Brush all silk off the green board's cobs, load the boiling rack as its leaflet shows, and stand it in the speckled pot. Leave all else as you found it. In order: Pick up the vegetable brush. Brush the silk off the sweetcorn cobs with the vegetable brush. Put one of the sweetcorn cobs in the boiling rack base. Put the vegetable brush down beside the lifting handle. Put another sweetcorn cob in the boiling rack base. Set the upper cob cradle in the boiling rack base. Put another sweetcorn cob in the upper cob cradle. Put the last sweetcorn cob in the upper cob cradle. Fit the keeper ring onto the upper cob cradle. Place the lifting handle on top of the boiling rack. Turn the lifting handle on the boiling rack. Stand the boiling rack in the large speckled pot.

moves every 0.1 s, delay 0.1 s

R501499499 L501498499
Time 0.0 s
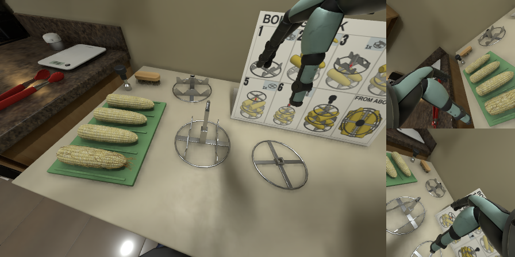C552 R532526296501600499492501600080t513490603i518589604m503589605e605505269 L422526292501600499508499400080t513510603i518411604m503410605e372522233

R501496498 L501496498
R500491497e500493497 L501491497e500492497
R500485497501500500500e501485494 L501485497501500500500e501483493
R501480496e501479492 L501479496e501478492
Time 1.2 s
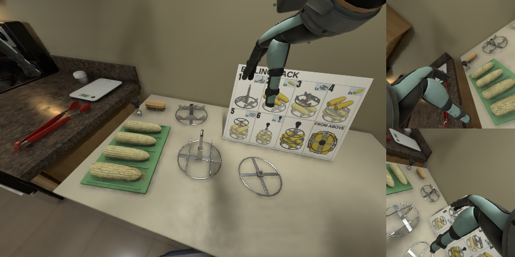C545 R530530309501600501492500600080t513490603i518589604m503589605e604507274 L421529305501600500508500400080t513510603i518411604m503410605e373524241

R501480500e500480495 L500480499e502479497
R500480500e500479494 L501480499e502479498
R500480499e499479494 L501480499e502479498
R501481499e500481495 L500481499e502479498
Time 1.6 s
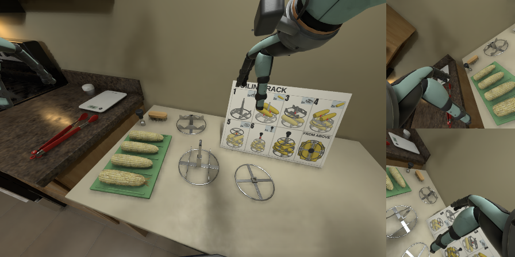C542 R530533316501600501492500600080t513490603i518589604m503589605e603510279 L421532312501600500508500400080t513510603i518411604m503410605e373527246

R501481500e500481496 L501480500e502479498
R500481500e499479495 L501480500500500500500e502479499
R500480499e499479495 L501480499e502479499
R501480499e499480496 L500480500e502478498
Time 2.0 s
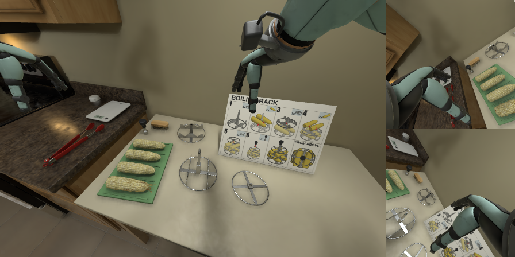C540 R529535322501600501492500600080t513490603i518589604m503589605e602511282 L420535318501600500508500400080t513510603i518411604m503410605e373528250

R501480500499500500500e499480496 L500480500e502478498
R501481500e499480496 L501481499e502479499
R501482500e499480496 L501482500e502480499
R500485500e500482497 L501484500500500500500e501480498
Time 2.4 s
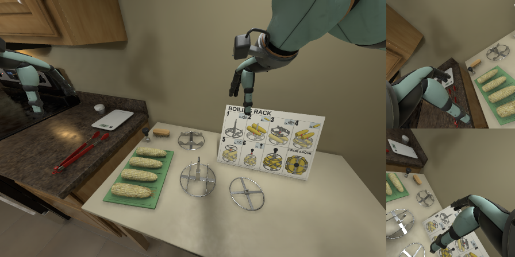C538 R529537326501600499492501600080t513490603i518589604m503589605e601511284 L420536322501600500509499400080t513510603i518411604m503410605e374527252

R500490500e500486499 L501489500499500500500e501484498
R501495500e500493499 L500495500
hold
hold
